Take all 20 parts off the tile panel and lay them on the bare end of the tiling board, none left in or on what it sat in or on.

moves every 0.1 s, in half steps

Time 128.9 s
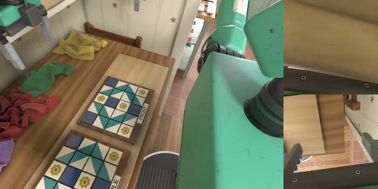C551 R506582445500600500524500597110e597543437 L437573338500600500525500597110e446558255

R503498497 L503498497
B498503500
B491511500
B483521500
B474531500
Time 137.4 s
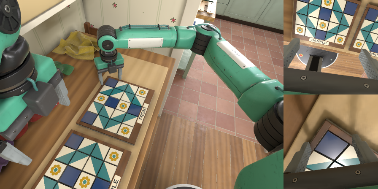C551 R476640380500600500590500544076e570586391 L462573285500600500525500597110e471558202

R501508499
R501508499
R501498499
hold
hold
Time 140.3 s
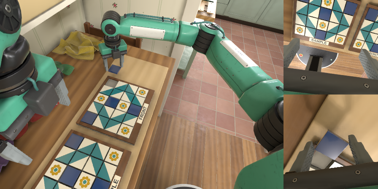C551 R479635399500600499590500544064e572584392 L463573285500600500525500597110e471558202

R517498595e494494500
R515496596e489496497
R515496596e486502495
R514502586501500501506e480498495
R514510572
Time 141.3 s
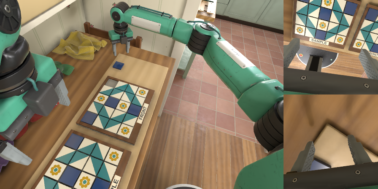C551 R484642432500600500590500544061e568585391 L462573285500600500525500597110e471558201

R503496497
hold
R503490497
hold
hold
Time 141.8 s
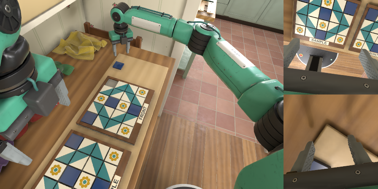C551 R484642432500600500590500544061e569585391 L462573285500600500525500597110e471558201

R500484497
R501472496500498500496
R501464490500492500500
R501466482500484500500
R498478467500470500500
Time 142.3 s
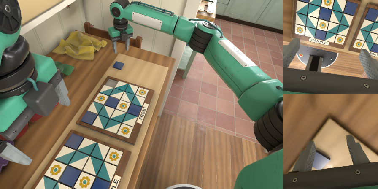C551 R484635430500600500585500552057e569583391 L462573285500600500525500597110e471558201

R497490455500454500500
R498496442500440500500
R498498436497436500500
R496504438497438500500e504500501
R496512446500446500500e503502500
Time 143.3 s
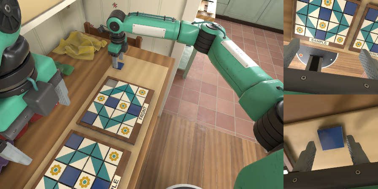C551 R482640411500600500532500595057e574585392 L462573285500600500525500597110e471558202

R501496499
hold
R501500499
R501504499
R501514499
R501522499
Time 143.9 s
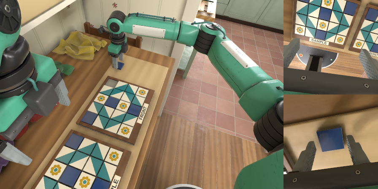C551 R482642411500600500532500595057e574585392 L462573285500600500525500597110e471558202

R503516497
hold
hold
R501496499499500501485
hold
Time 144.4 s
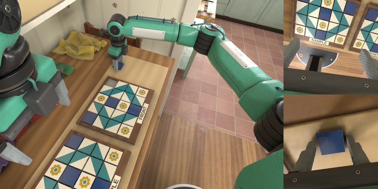C551 R482644411500600500532500595056e574586392 L463573285500600500525500597110e471558202

hold
hold
R500496497
R500486497500500500495
R501472499
R504458507
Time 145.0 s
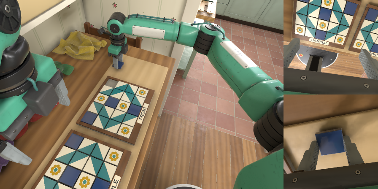C551 R482642411500600499532501595045e574585392 L462573285500600500525500597110e471558202

R504452518
R506464540
R509482556
R511500566
R511510563
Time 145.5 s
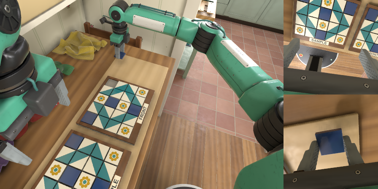C551 R484636423500600499532501595045e572584392 L462573285500600500525500597110e471558202

R509518545503500500500
R505522527
R503526511
R503524503e489504497
R503520497
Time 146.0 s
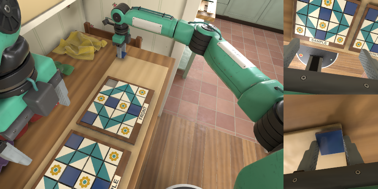C551 R485642431500600500532500595045e570586391 L462573285500600500525500597110e471558201

R501512496
hold
hold
R501498499500500500514
R501498499500500500512
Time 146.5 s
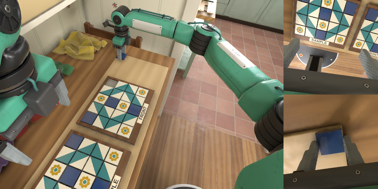C551 R485644431500600499532501595056e570586391 L462573285500600500525500597110e471558201

hold
R501496496
R501494496
R503482497
R501466496500500500481
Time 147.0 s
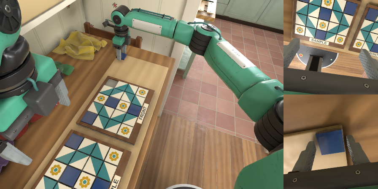C551 R485643431500600499532500595057e570586391 L462573285500600500525500597110e471558201

R501456487501508499500
R502456472501518499500
R502468449503534497500
R503482428503550494500
R503492408504564493500
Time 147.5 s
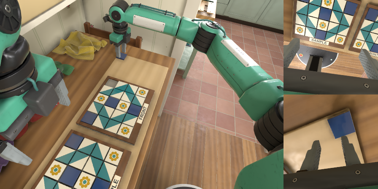C551 R485635421503600501554498584038e573583392 L463573285500600500525500597110e471558201

R506496397504572493500e503496503
R506498391503576491500
R506496391503578491500
R504496390503576491500
R504498392503574491500
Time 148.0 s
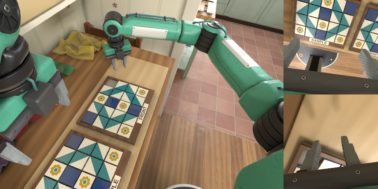C551 R486634393510599501595490530038e574583392 L462573285500600500525500597110e471558202

R504502401503570491500
R503506417504560493500
R502510438503542494500
R502512460500526497500
R503508483e496498499
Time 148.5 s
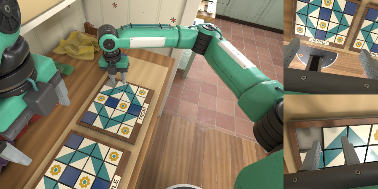C551 R486637374515599497597484483038e570585391 L462573285500600500525500597110e471558202

R503500494500504500500
hold
R500498497
R500500497
R500508497
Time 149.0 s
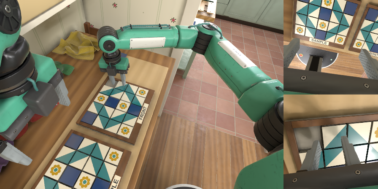C551 R486637374516599497597484481038e570585391 L462573285500600500525500597110e471558202

R501516499
R501516499
R503508497
R508502494
R514498494
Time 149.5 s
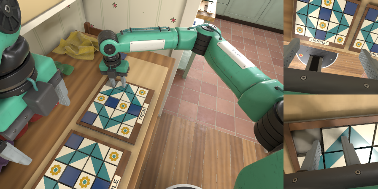C551 R487641373516599497597484481038e571586392 L462573285500600500525500597110e471558202

R513492496
R507486496
R504486493
R504488490
R503492489
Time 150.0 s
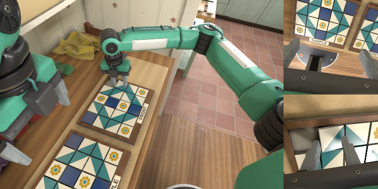C551 R488639373515599497597485481039e572585392 L462573285500600500525500597110e471558202

R501498490
R501506493
R499512496
R497514500
R493514504
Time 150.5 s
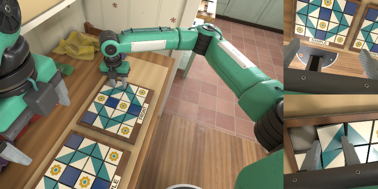C551 R487641372515599497597485481038e571586392 L462573285500600500525500597110e471558202

R487506507
R485502507
R480502509
R479500507
R487494504
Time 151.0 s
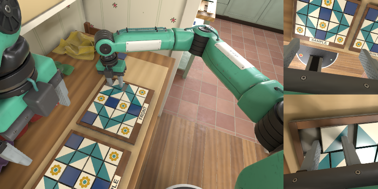C551 R483641374516599497597484481039e567587390 L463573285500600500525500597110e471558202

R497486500501500504516
R504480499504506515500
R511480500507514527500
R516486501508518532500
R514492500508518532500
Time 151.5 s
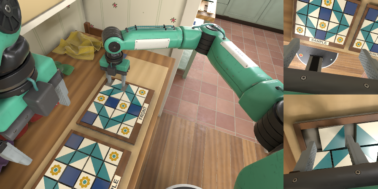C551 R484638375500600500596500473055e576586393 L463573285500600500525500597110e471558202

R507496498505512521500
hold
hold
hold
R503510500501500501500
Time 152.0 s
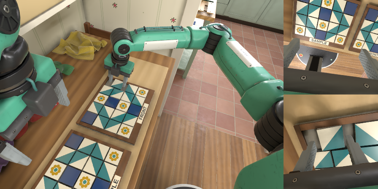C551 R484638375491600502594510468055e581586394 L462573285500600500525500597110e471558202

R501520501
R501516501
R501504499500500500487
hold
hold
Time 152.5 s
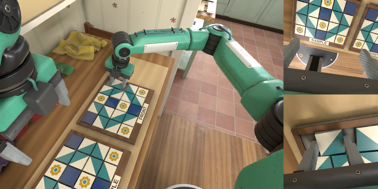C551 R485641376490599503594510468045e582586394 L462573285500600500525500597110e471558202

hold
R500496497
R500486497500500500496
R501474499500498500500e494486500
R504470507501490499500e497486500
R507474521501480499500
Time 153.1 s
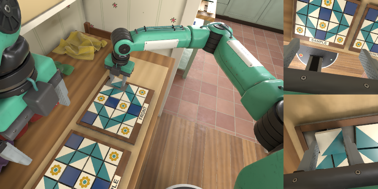C551 R485637376490599503595510471045e582584394 L462573285500600500525500597110e471558202

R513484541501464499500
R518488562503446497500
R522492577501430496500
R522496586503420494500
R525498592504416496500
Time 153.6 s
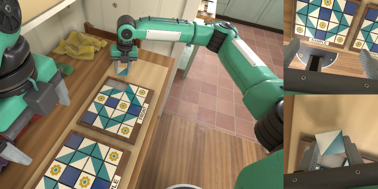C551 R489635394493600500597507523045e587584394 L463573285500600500525500597110e471558202

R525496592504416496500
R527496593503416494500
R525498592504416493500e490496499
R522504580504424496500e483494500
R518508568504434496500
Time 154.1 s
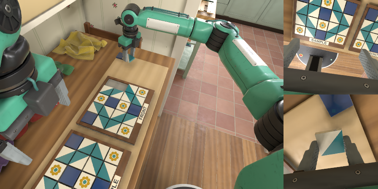C551 R495636418498600498555502584045e587583394 L462573285500600500525500597110e471558201

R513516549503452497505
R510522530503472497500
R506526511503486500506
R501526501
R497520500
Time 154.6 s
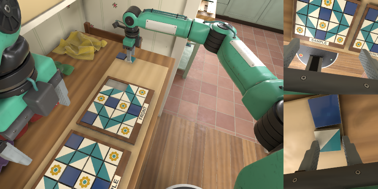C551 R497642426500600500532500595042e586585394 L462573285500600500525500597110e471558201

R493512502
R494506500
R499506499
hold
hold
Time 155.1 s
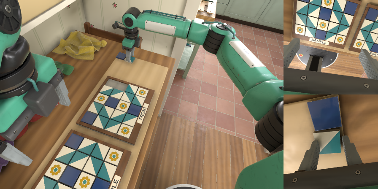C551 R496643427500600499532501595042e584585394 L463573285500600500525500597110e471558202

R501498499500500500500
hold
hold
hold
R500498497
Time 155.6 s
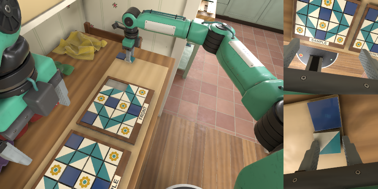C551 R496643427500600499532501595042e585585394 L462573285500600500525500597110e471558202

R500496497
R500490497
R500486497500502500515
R501484493501506501500
R501486490503510500500
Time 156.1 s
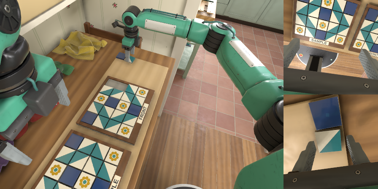C551 R496641426499600500534500594057e585585394 L462573285500600500525500597110e471558202

R501492490501510499500
R500496492500508500500
hold
hold
hold
R504500499
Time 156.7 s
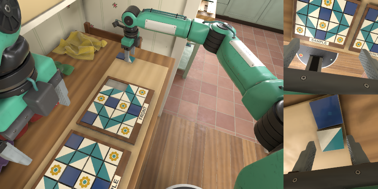C551 R496641425500600500539500592057e585585394 L462573285500600500525500597110e471558202

R504510499
R501520499
R500516497
hold
hold
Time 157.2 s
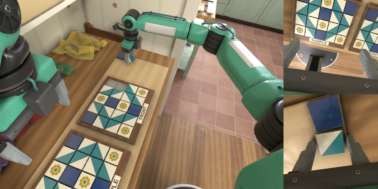C551 R496645425500600500539500592057e585586394 L462573285500600500525500597110e471558202

R503496497500500500485
hold
hold
hold
R501496499
R501492499500500500495
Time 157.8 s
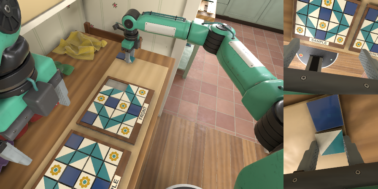C551 R496644425500600500539500592045e585586394 L462573285500600500525500597110e471558201

R501490499500498500500
R503490503500492500500
R503494508500486500500
R500500506
R499504501
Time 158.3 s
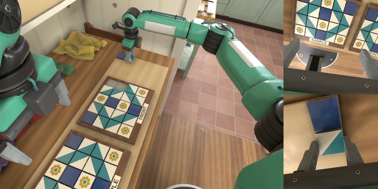C551 R496644427500600499533501595045e585585394 L462573285500600500525500597110e471558202

R499502499503498500500
R500500497
R503500497500500500500
hold
hold
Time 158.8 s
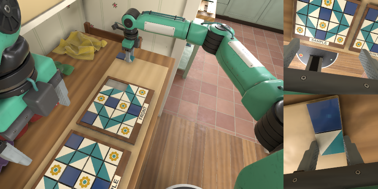C551 R496644427500600500532500595045e584586394 L462573285500600500525500597110e471558201

R501498499500500500514
R501498499500500500512
hold
hold
R501494496
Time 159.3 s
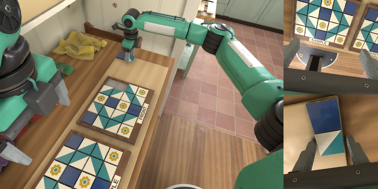C551 R496645427500600500532500595057e584586394 L462573285500600500525500597110e471558202

R501480496
R501466496500500500481
R500458489
R498458476
R494468455497498500500
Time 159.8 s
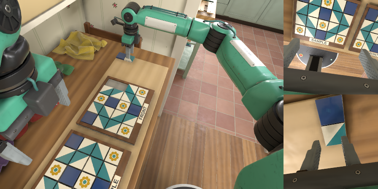C551 R496636423500600500532500595038e585584394 L462573285500600500525500597110e471558201

R489480434496496501500
R486492417494494503500e499494501
R485496404493494502500
R485496401493494502500
R485498401492494503500
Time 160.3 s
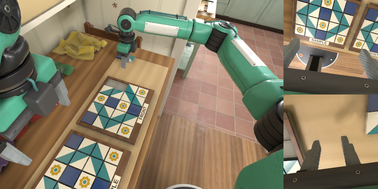C551 R491635400498600494527506596038e586583394 L462573285500600500525500597110e471558202

R485498401492494503500
R485498401492494500500
R483498400492492500500
R483498403493492502500
R486502411493494502500e473500496
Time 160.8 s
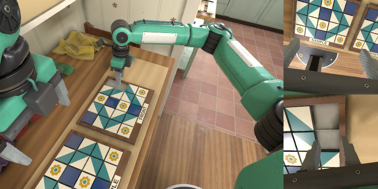C551 R487635375498599488520512597038e582585394 L462573285500600500525500597110e471558202

R489504425493496502500
R492508445
R497512466499498501500
R498508482499498501500
hold
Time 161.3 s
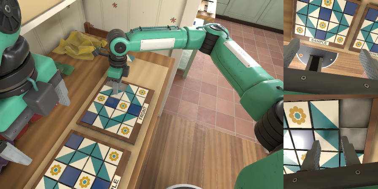C551 R485638365497599485518515597038e578586393 L462573285500600500525500597110e471558202

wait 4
R501498499
hold
hold
R501506499
R503514497
R503514497
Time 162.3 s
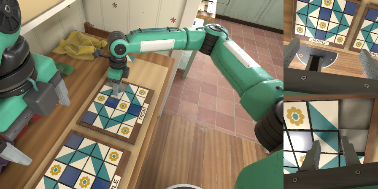C551 R485640365497599485518516597038e578586393 L462573285500600500525500597110e471558202

R501508496
R498504490
R497498486
R498492487
R500486492
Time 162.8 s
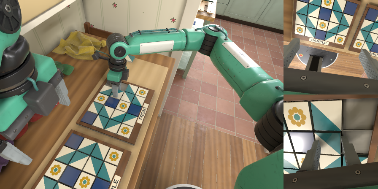C551 R485641363497599485519515597039e578587393 L462573285500600500525500597110e471558202

R497484492
R494486494
R493490496
R493498496
R497504497
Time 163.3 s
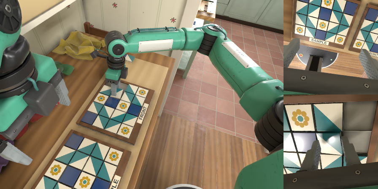C551 R483639363497599485519515597039e576586393 L463573285500600500525500597110e471558202

R501510499
R504514501
R506514506
R509508511
R512502517
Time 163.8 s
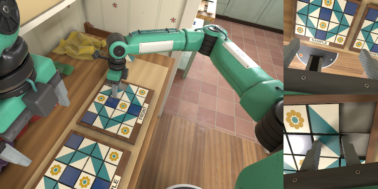C551 R484641365497599485518516597038e577587393 L462573285500600500525500597110e471558201

R513502521
R512502520
R509494511
R506486503504502499516
R504480496515508496500
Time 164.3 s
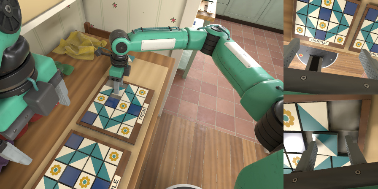C551 R486640369497599486520514597055e580587393 L462573285500600499525501597110e471558202

R503482489527514493500
R503486486532518492500
R503492486532516492500e465492493
R503496491521510495500e470494493
R501496496507504498500e486494497
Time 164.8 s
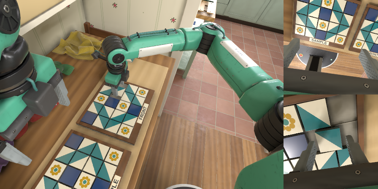C551 R486638366503600509532490594055e573585392 L462573285500600500525500597110e471558202

hold
hold
R503510494
R503522491499500499500
R503518494
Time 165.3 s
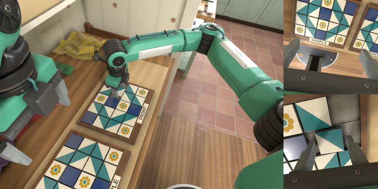C551 R487641366504600509532490594055e573585392 L462573285500600500525500597110e471558202

hold
hold
R501496499500500500487
hold
hold
